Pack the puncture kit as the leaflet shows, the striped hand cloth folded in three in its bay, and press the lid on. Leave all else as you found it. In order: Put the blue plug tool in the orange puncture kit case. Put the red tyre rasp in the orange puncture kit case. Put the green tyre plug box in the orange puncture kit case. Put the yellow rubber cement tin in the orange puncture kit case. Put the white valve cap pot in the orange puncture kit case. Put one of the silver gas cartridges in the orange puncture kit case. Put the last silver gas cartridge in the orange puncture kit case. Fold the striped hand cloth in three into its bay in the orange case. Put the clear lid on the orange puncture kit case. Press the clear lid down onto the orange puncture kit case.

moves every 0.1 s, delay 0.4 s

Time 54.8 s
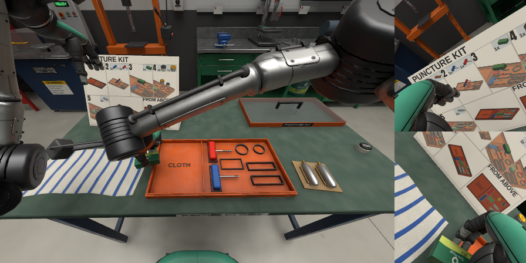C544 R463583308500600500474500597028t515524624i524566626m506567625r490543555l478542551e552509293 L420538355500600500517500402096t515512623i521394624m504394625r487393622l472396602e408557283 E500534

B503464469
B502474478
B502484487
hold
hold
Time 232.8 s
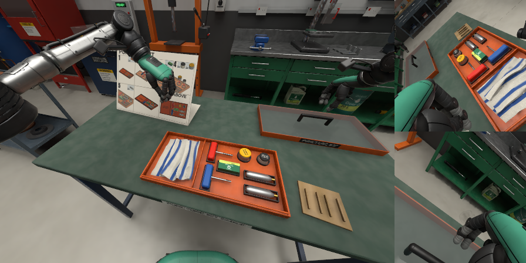C544 R631573364500600500525500597036t515521624i523572625m506572625r490540566l479539560e622523256 L471561354500600501406500534000t515442618i521456622m506451624r488449621l473447609e418528292 E500534

R499509500
hold
hold
Rt500503500i500497500m500497500
Rt500508500i500492500m500492500
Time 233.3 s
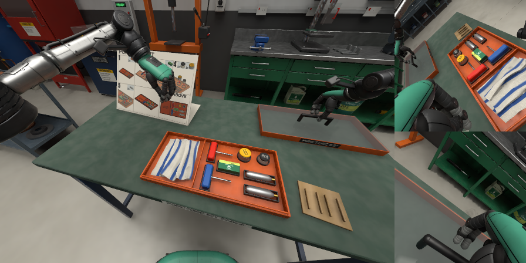C544 R629585364499600500525501597036t515521624i523572625m506572625r490540566l479539560e622525257 L471561354500600501406500534000t515442618i521456622m506451624r488449621l473447609e417528292 E500534

Rt500512500i500488500m500488500
Rt500511500i500488500m500488500
Rt500509500i500494500m500494500
Rt500503500i500496500m500496500
R500500499t500503499i500496499m500496499
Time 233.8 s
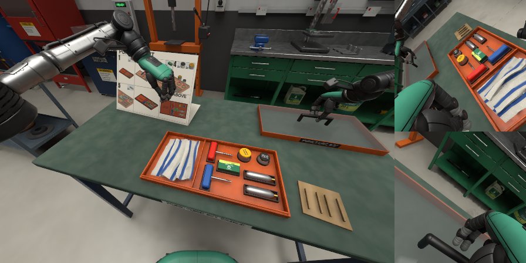C544 R629586364499600500525500597026t515526624i524567626m506567625r490540566l479539560e622525257 L471560354500600501406500534000t515442618i521456622m506451624r488449621l473447609e417528292 E500534

Rt501514495i498490497m499491496r500500497l500500498
Rt502524490i497486494m499487493l500500497
Rt502522490r500500497
Rt502522491i498486495m499487494r500500497l501500497
Rr500500497
Rt503525490i498485495m499486494r500500497l501501498
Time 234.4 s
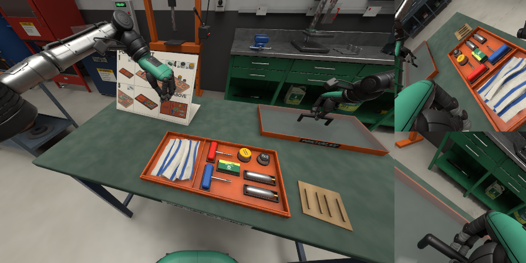C544 R629586364499600500525500597009t515535624i524558626m506559626r490540565l479539559e622525256 L471561354500600501406500534000t515442618i521456622m506451624r488449621l473447609e417528291 E500534

Rt503524490r500500497l500500498
Rt503522491i497487495m500488494l500500498
R500499499t502518493i497489495m500490495r500501497l500500498
R500496499t501517494i497490496m499491496l500501498
R499491499t501515495
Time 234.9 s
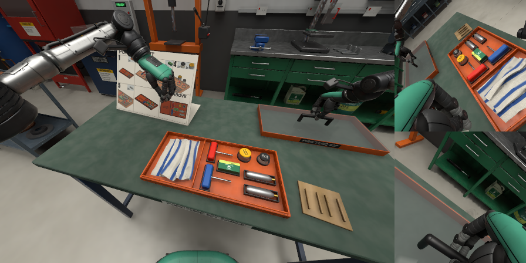C544 R630586364499600500525500597008t515535624i524558626m506558626r490540560l479539555e622525256 L471561354500600501406500534000t515442618i521456622m506451624r488449621l473447609e417528291 E500534

R499485500i498491497m499492496r499501499l500501499
R499480500t502516495i499491497l500501499 L499499499
R499475500t502517494r499501499 L499499499
R498474500
R499476500
